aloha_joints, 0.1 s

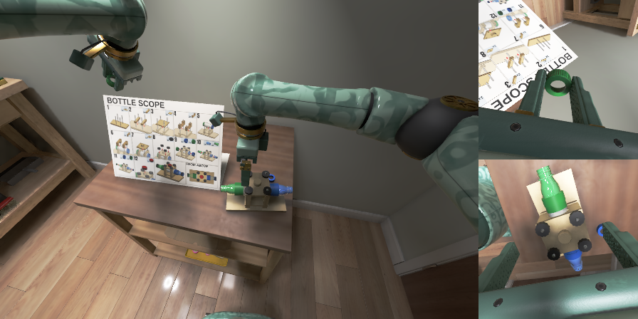R joints 97 11 -91 86 122 -106 23, 490 0 946, -1 1 -100, 100 -8 -1, 106. L joints 128 35 -118 84 111 -116 48, 616 360 1122, 31 62 -72, 42 59 69, 30. Torso joints 300. Base. Head 3 48. Camera 161 6 1334, 67 3 -74, 5 -100 0
[2.233, 0.609, -2.067, 1.464, 1.945, -2.029, 0.839, 0.28, 1.684, 0.195, -1.594, 1.496, 2.129, -1.853, 0.397, 0.96, 0.300, 0.000, 0.000, 0.000, 0.052, 0.833]

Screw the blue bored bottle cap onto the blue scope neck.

[2.234, 0.603, -2.068, 1.462, 1.949, -2.032, 0.843, 0.25, 1.683, 0.202, -1.593, 1.501, 2.128, -1.852, 0.395, 0.96, 0.300, -0.001, -0.027, 0.032, 0.052, 0.833]
